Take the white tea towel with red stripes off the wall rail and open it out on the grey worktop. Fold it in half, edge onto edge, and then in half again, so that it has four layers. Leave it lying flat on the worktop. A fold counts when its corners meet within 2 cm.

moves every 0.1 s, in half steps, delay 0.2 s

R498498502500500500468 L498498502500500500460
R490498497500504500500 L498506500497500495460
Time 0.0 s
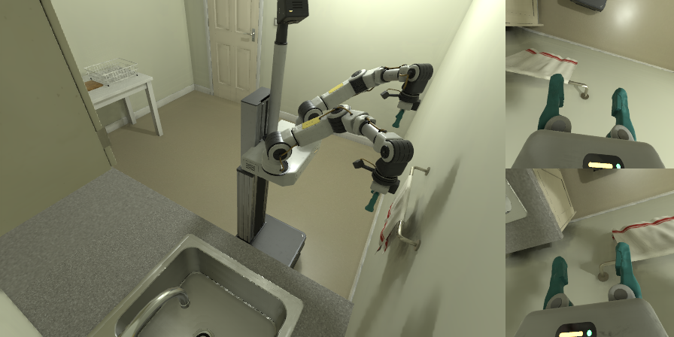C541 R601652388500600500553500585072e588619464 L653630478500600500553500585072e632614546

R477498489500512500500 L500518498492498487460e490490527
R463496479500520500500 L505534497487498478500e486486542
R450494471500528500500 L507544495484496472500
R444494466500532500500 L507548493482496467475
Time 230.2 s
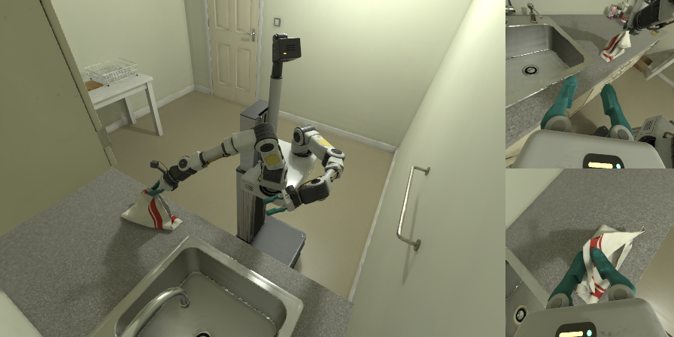C541 R402691428420558481477499597003e515629443 L517681405407535487485496599036e600682480

R502498502
hold
hold
hold
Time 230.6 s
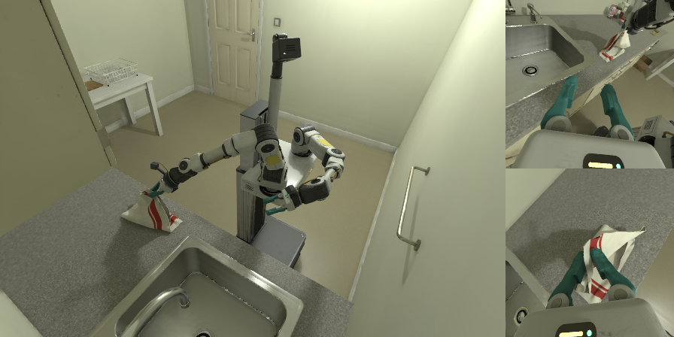C541 R402691427420557482477499597003e515629443 L517681405407535487485496599036e600682480

hold
hold
hold
hold
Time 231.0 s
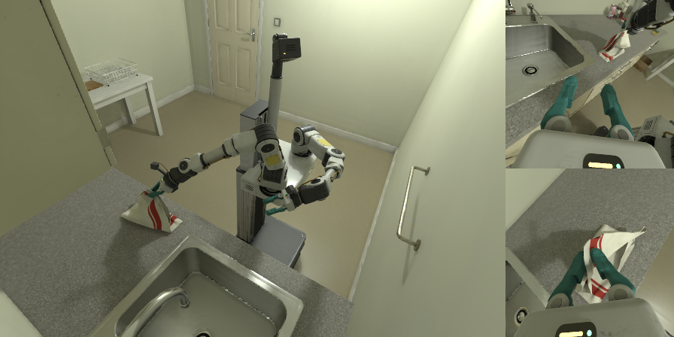C541 R402691427420557482477499597003e515629443 L517681405407535487485496599036e600682480

hold
hold
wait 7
R498508484
R495518465500502502500
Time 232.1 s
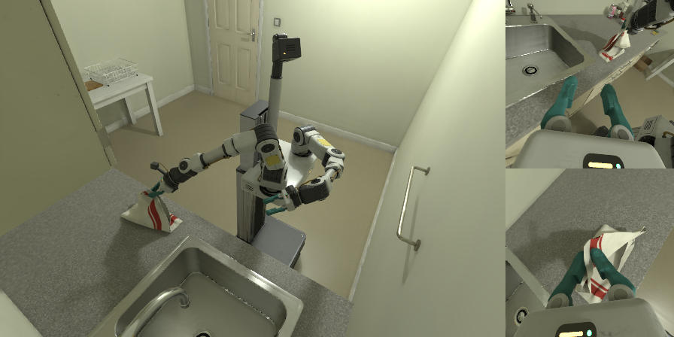C541 R402691427420557482477499597003e515629443 L517681405407535487485496599036e600682480

R493530447499506504500e485522460
R494538443499508504500
R495538449499506504500
R497528465499504504500e499536447
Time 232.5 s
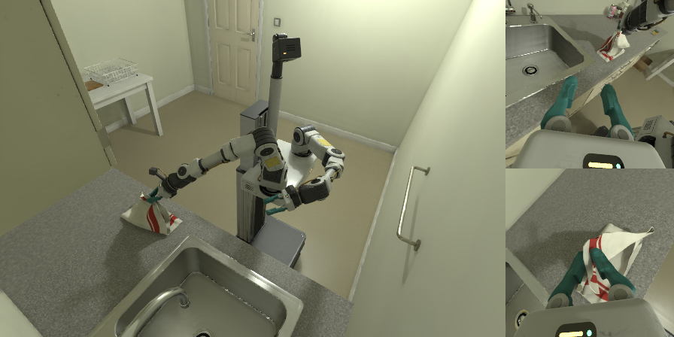C541 R401695419419556484480499598003e513633436 L517681405407535487485496599036e600682480

R500514482e503524466
Re500510486
hold
hold
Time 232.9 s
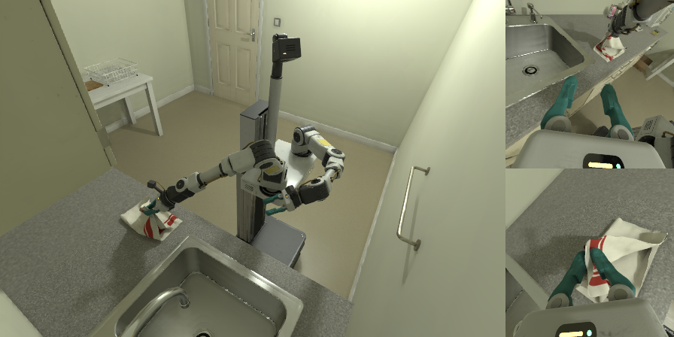C541 R400701413418555486482499598003e513638429 L517681405407535487485496599036e600682480

hold
hold
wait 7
R484492500
R466482495498498500500e465500519
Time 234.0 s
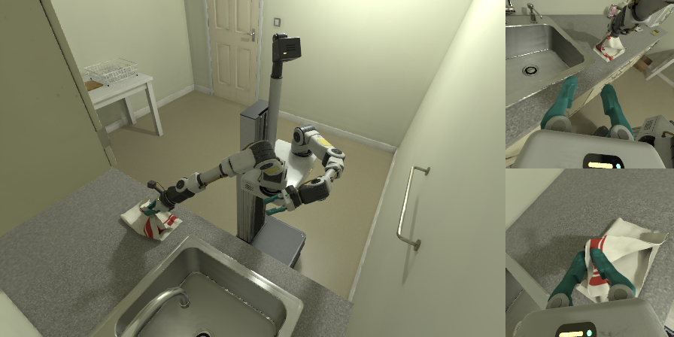C541 R400701413417555485482499598003e513638429 L517681405407535487485496599036e600682480

R454476496498498500500e471520490
R450478495500498498500
R443474490
R457478492
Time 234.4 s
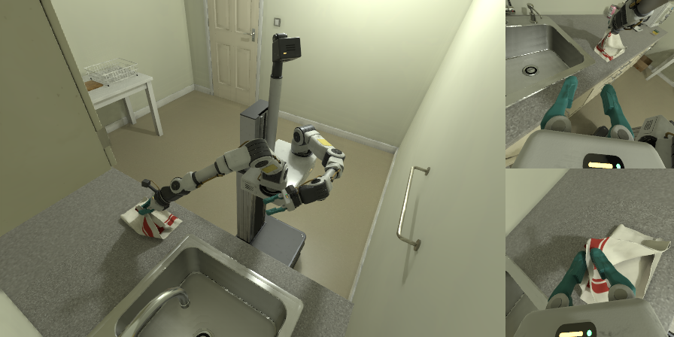C541 R393698412418555484481500598003e507641428 L517681405407535487485496599036e600682480

R480488499
hold
hold
hold
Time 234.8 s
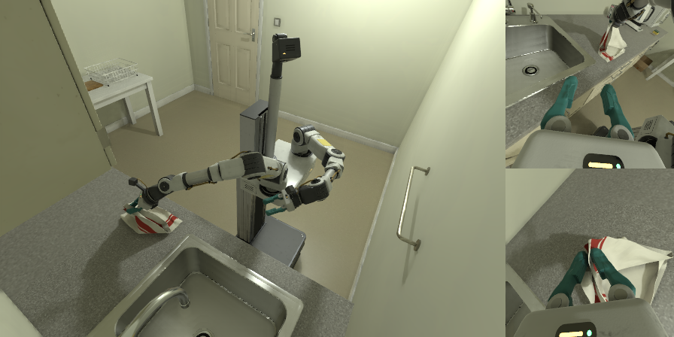C541 R386695411418555484481500598003e504646425 L517681405407535487485496599036e600682480

hold
hold
hold
hold
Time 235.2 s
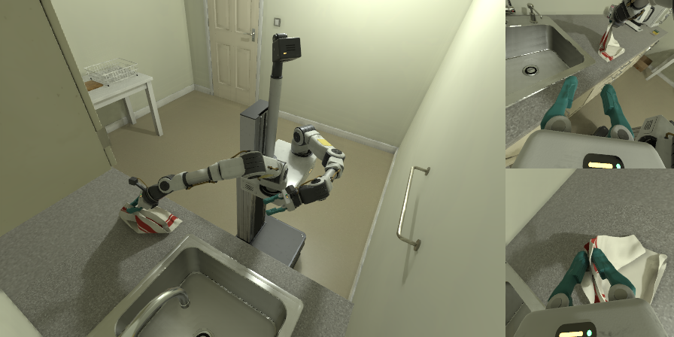C541 R386695411418555484481500598003e504646425 L517681405407535487485496599036e600682480

hold
R501502490500498500500
R503504480
R504508468500498498500
R503512460500498498500
R504514456500498498500
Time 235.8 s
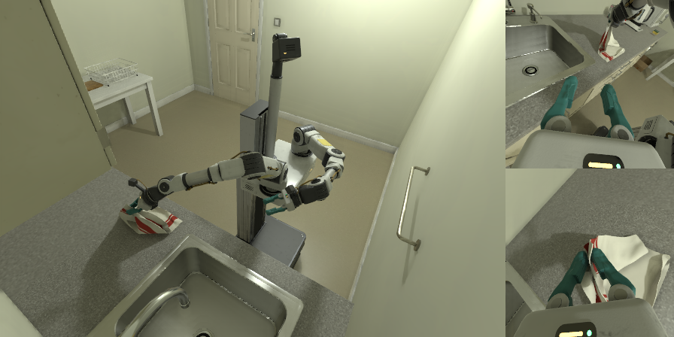C541 R386696408418555484480500598003e504648423 L517681405407535487485496599036e600682480

R504512458500498500500
R505508466500498500500
R503506476
R502502488
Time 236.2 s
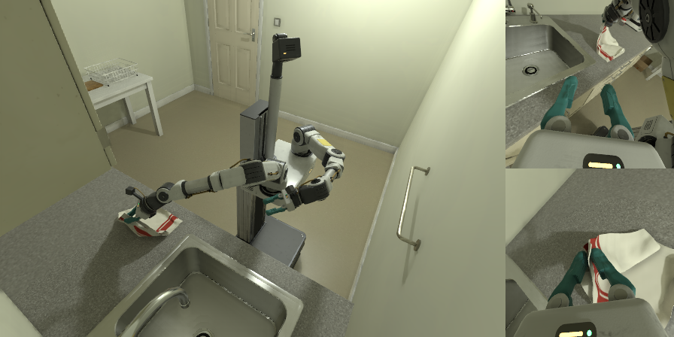C541 R386699399419556483479500598003e504653419 L517681405407535487485496599036e600682480

hold
hold
hold
hold
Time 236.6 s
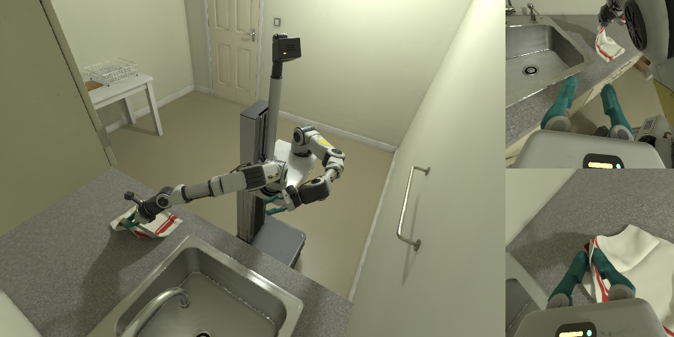C541 R386699396419556482478500598003e504654418 L517681405407535487485496599036e600682480

hold
R501498504
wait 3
R503502490500498498500
R505508476501496496500
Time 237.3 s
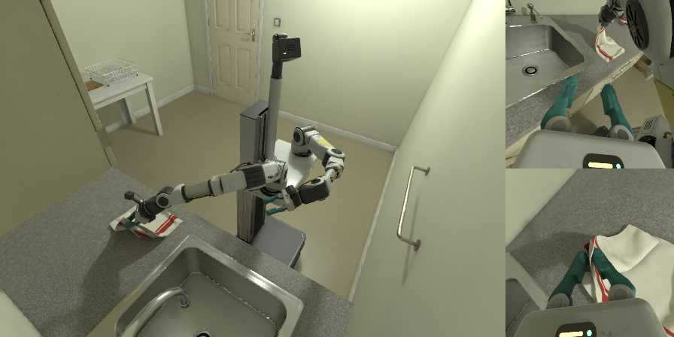C541 R386699397419556482478500598003e504654418 L517681405407535487485496599036e600682480

R505516464501494496500
R508520457501492496500
R509522453501490494500
R511526453501490494500
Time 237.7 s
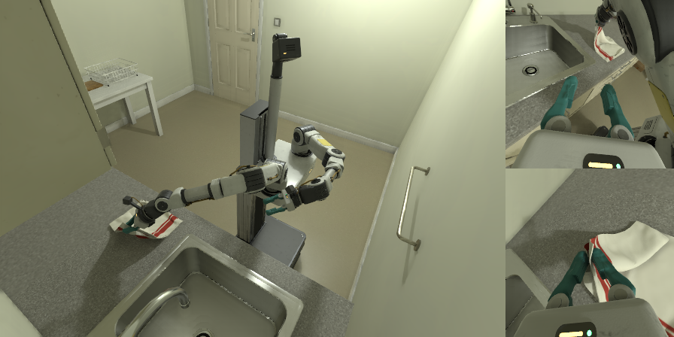C541 R387702390422559480475500597003e504657416 L517681405407535487485496599036e600682480

R514530459503492496500
R515534464501494496500
R514528474501494496500
R508520483
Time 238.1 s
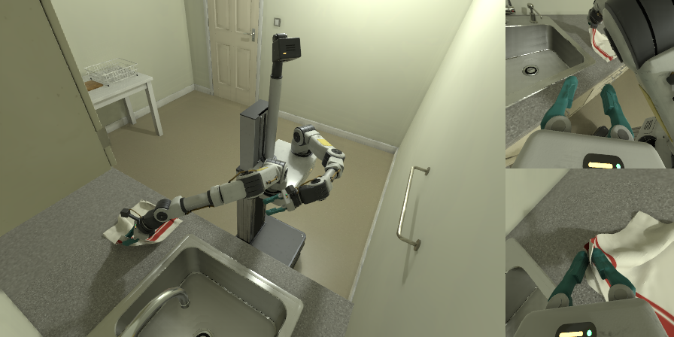C541 R389709381425562476469499595003e503662414 L517681405407535487485496599036e600682480

R505510491
R503504496500498500500
hold
R501496504
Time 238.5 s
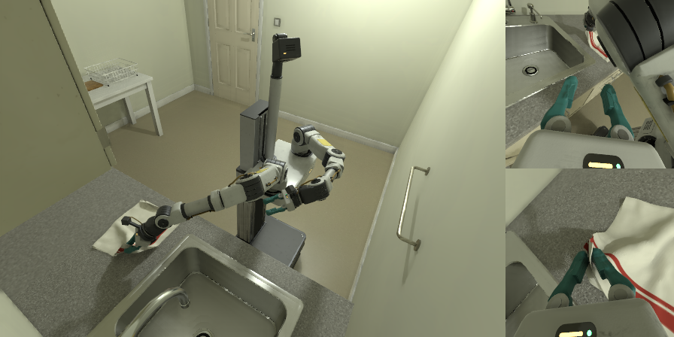C541 R390712378426563475467499595003e503663413 L517681405407535487485496599036e600682480

hold
hold
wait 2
R508492517498502502500
R513488534497502506500
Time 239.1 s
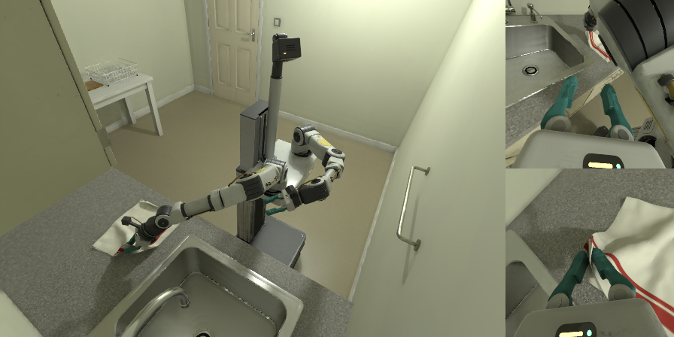C541 R391712378426563475467499594003e503663413 L517681405407535487485496599036e600682480

R523484552497504508500
R528484558497506508500
R527490556497508508500
R523498552499510506500
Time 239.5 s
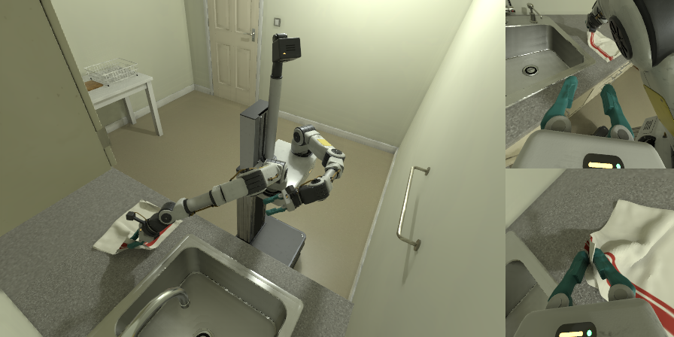C541 R394710385423559475469500595003e506652418 L517681405407535487485496599036e600682480

R521504549499510504500e478444570
R520500543499508506500e468444584
R519490537499506508500e478458570
R515494524499504504500e494482531
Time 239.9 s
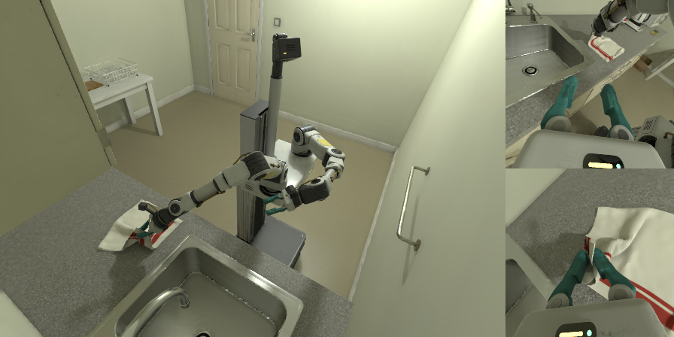C541 R398709395419555480475500597003e504640432 L517681405407535487485496599036e600682480

hold
hold
hold
hold
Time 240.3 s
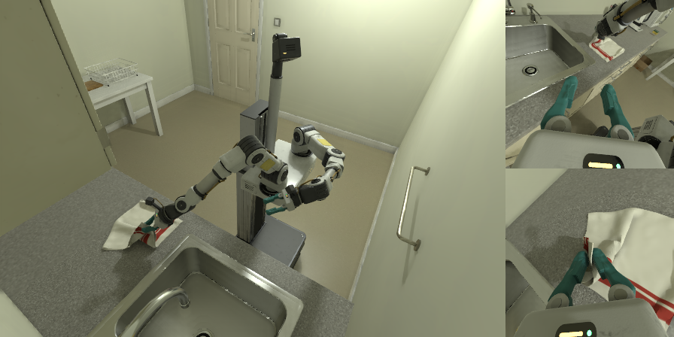C541 R400709398417553481477499597003e503638436 L517681405407535487485496599036e600682480

hold
R502498502
R503500505
R508504515500504502500
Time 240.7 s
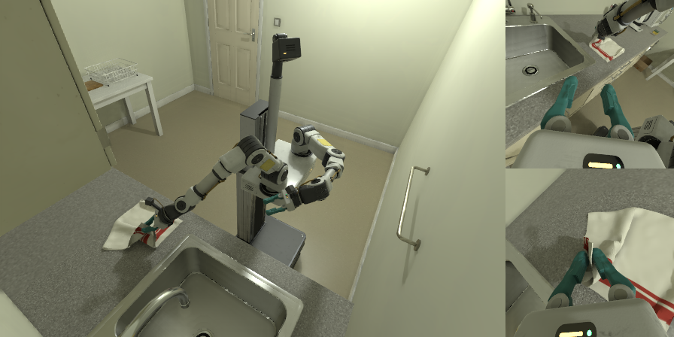C541 R400709399417553481478499597003e503638436 L517681405407535487485496599036e600682480

R516508528499508504500
R524514544497510504500
R527520550497512504500
R527526550499512504500
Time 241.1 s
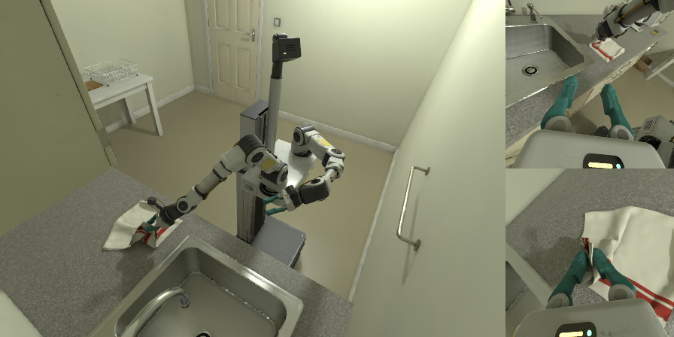C541 R402710402416552484481499598003e503636439 L517681405407535487485496599036e600682480

R526530546500510502500
R521528535500506500500
R515520526500504500500
R508510513
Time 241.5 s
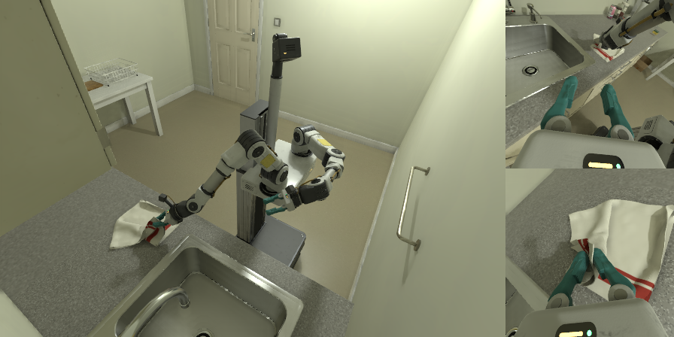C541 R408715411414550490488500599003e503634442 L517681405407535487485496599036e600682480

R505502507500502500500
hold
hold
hold
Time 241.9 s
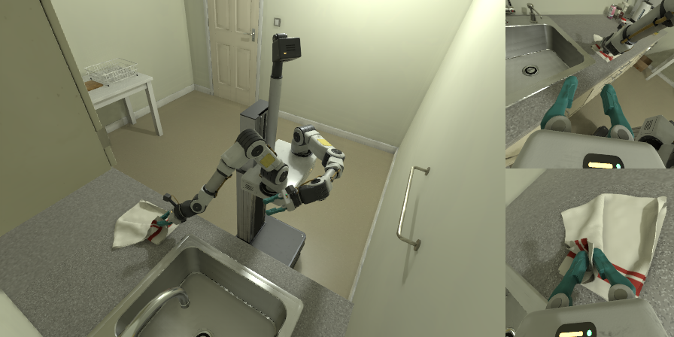C541 R409717414414550491489500599003e503634442 L517681405407535487485496599036e600682480

R503514505500500500527
R505528509
R503524506
hold
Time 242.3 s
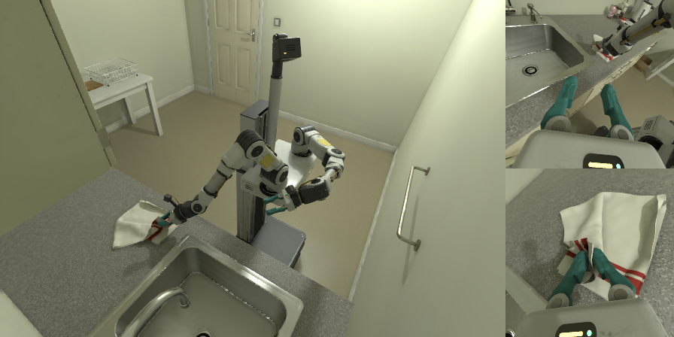C541 R410720414414550491490500599008e501636441 L517681405407535487485496599036e600682480

R502498502
R504494503
R512486504
R522476503
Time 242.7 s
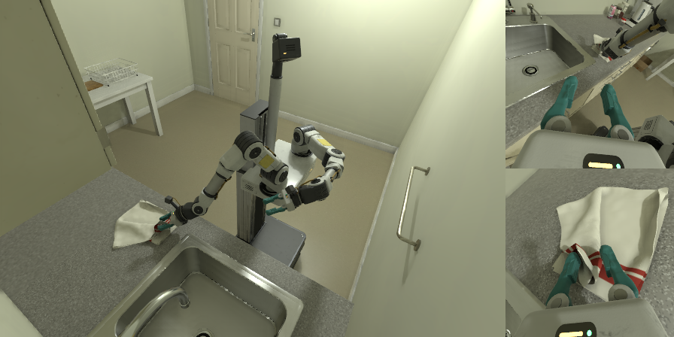C541 R410721414414550491490500599030e501636441 L517681405407535487485496599036e600682480

R529462506500500498500
R527452510501500496500
R500454512502498488500
R470460516502498482500
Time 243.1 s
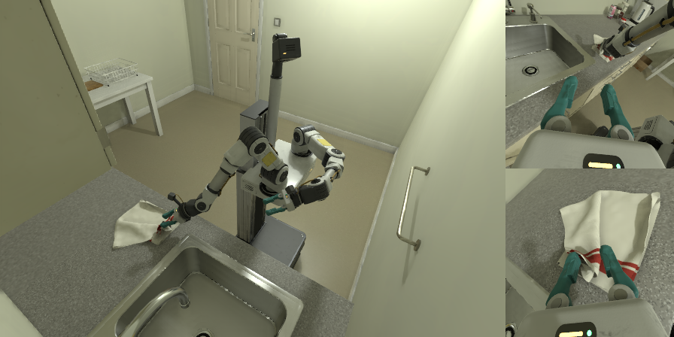C541 R415715415414551491489500599030e507631445 L517681405407535487485496599036e600682480

R458468514503498480500
R462474511502498484500e495506489
R467474508502496488500
R470476510502498488500
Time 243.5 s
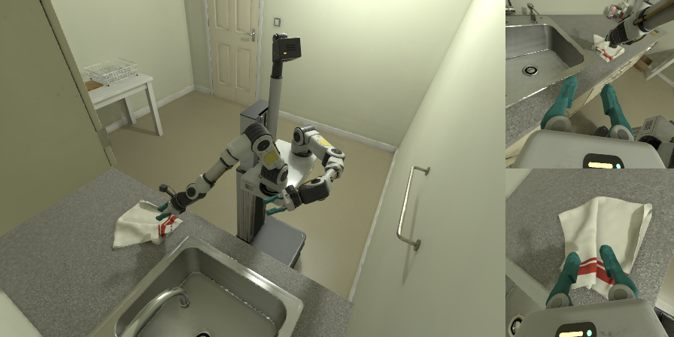C541 R408708417422561491488499599030e509631445 L517681405407535487485496599036e600682480

R475478509502498488500
R485486508501498492500
R495494503
hold
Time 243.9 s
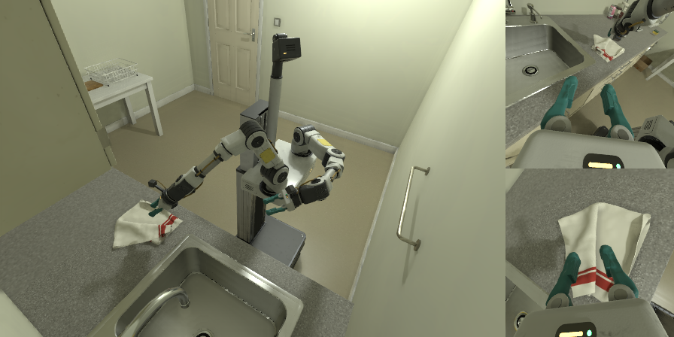C541 R402704419426567491487499599030e503631452 L517681405407535487485496599036e600682480

hold
hold
R486504514501506496484
R470512526503514492500
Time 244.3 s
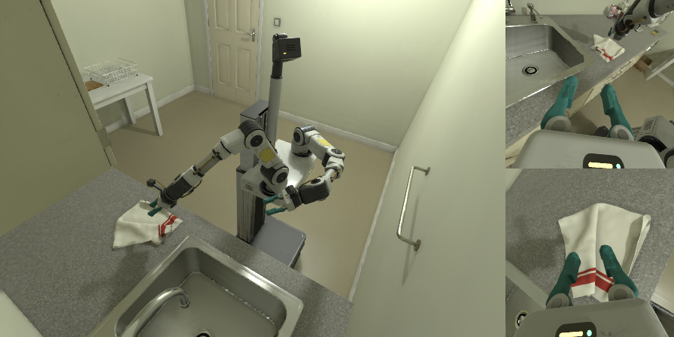C541 R402704419426567490486499599030e503631452 L517681405407535487485496599036e600682480

R452522540508520489500
R443526547510524487500
R436528552510528487500
R436526552510528487500
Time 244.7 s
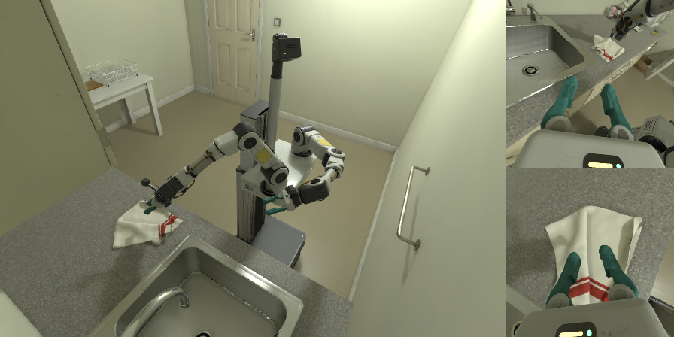C541 R393709426431573503499495600014e494636452 L517681405407535487485496599036e600682480

R437528550510528485500
R441530550510526487500
R451540546508522489500
R462548539507516493500
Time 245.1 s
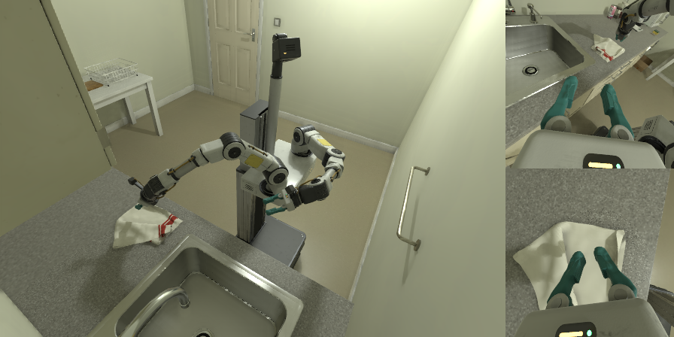C541 R380715435441579520517488598014e481648451 L517681405407535487485496599036e600682480

R478548525505508497500
R492542515
R499534508
R503524505500500502500
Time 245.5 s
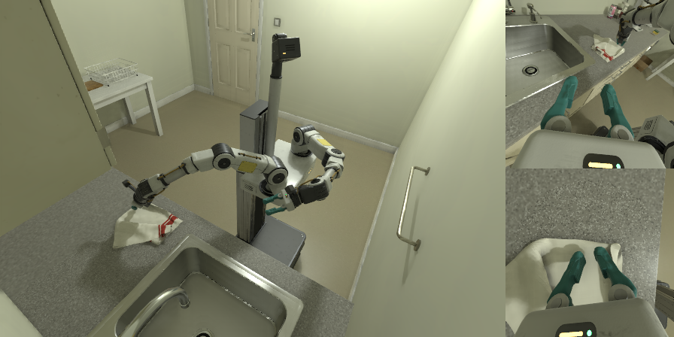C541 R375725441447580527524484596014e474658451 L517681405407535487485496599036e600682480

R503512505
hold
hold
hold
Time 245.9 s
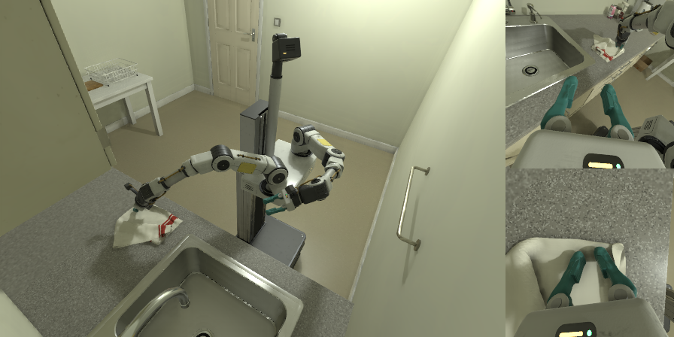C541 R375728442446580527524484596014e473659450 L517681405407535487485496599036e600682480

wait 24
R503500508498500500538
R504500515492500501500
R507502519488500502500
R507502519485500504500
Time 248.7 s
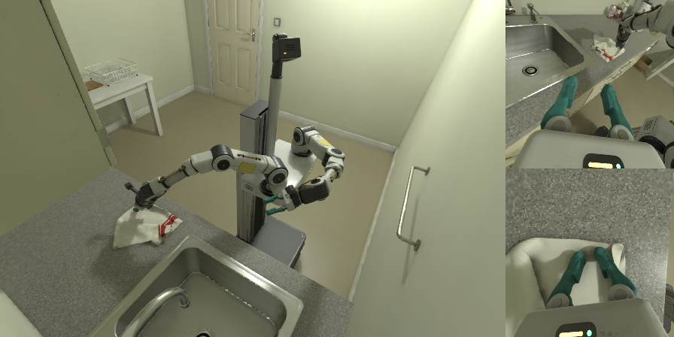C541 R375728443446580525524487596014e474658451 L517681405407535487485496599036e600682480

R507502519485500504500
R504506515488500502500
hold
R503504505
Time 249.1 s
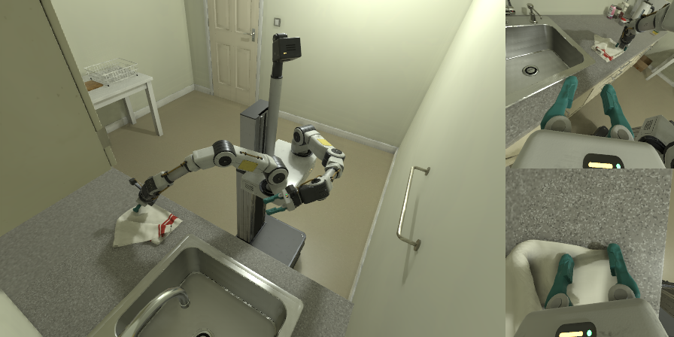C541 R376728446443581516524497597052e476655452 L517681405407535487485496599036e600682480

hold
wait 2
R502490502
R502476500500500500500
R504460484500492502500
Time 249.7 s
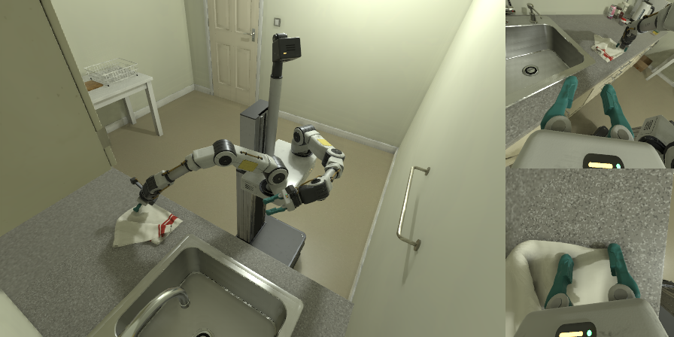C541 R376728447443581516524498597052e476654452 L517681405407535487485496599036e600682480

R508456471499484504500
R508470475499486504500
hold
hold
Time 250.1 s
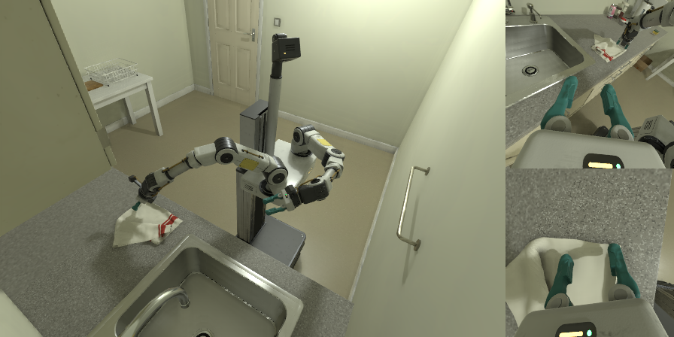C541 R377722443441580512517498598052e479650453 L517681405407535487485496599036e600682480

R502498502
hold
R503490490500496500476
R502480470500488502500
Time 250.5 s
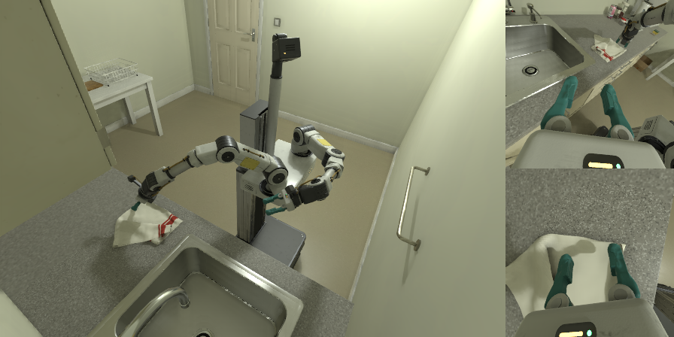C541 R377721442441580511516498599052e479650453 L517681405407535487485496599036e600682480

R503470446499478504500
R504466428497472508500
R502470413497468508500e506498485
R501482407499468510500e499508482
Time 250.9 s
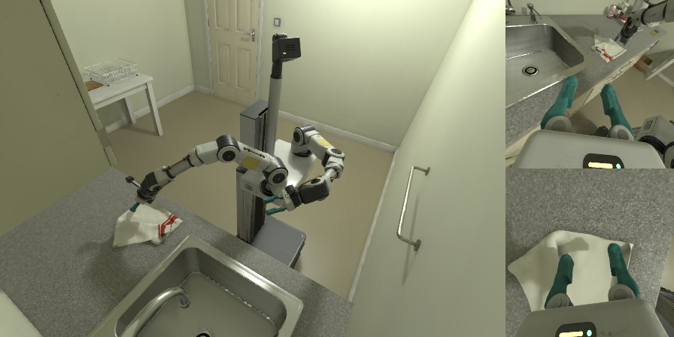C541 R377717435439579505506499600044e480648453 L517681405407535487485496599036e600682480

R499494403499466510500e492518483
R499500403497466510500
R497508405497468510500
R494524408497472508500
